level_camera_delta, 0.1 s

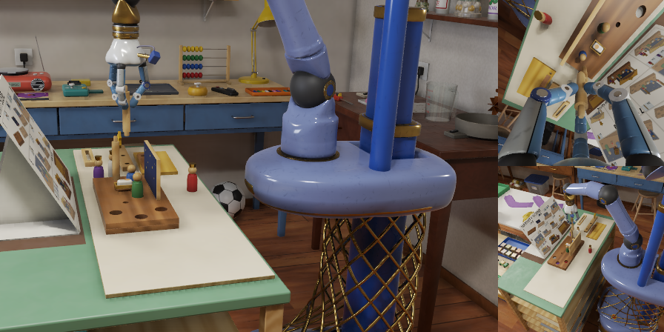R -275 294 1441, -1 100 1, -91 0 -42, 12, tips 0 -13 146, 12 7 146, -13 7 146. Base. Camera 521, 1 29 96, 100 -4 0

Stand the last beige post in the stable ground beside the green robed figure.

R510495440499506500488t500511495i485491491m517491490 B500500500
